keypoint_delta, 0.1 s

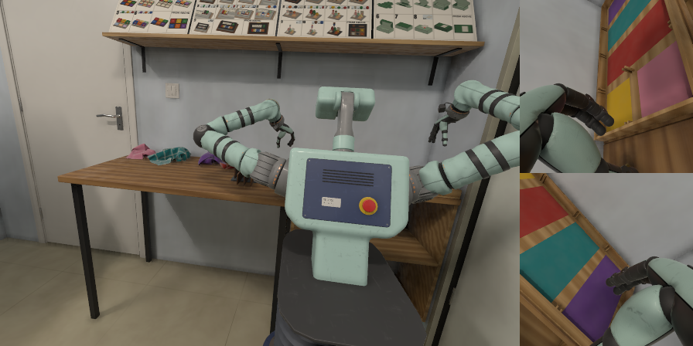R 695 110 983, 0 100 0, 14 0 99, 81, tips 13 -10 103, 18 89 104, 3 89 105. L 125 185 1173, -5 94 34, -90 10 -43, 46, tips 13 -8 104, 18 -68 105, 4 -67 105. Base. Camera 1158, 2 27 96, 100 -6 0

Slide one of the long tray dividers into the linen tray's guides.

R500500500500500500500500500 L471520502509495521499498500t500495500i500505500m500505500
